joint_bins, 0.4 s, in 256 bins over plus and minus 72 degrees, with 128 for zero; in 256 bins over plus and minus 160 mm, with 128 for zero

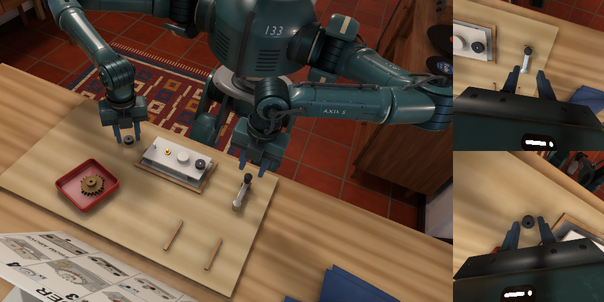R joints 101 53 -105 119 -87 82 -156, 394 -206 37, 0 0 -100, -64 76 0, 37. L joints 114 40 -103 112 108 -86 69, 406 141 131, 0 0 -100, 0 100 0, 35. Torso joints 359. Base. Camera 875 207 737, -62 -17 -77, -39 91 11

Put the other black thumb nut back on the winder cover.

126 128 127 128 126 127 136 86 128 128 128 128 128 128 128 82 128 128 128 128
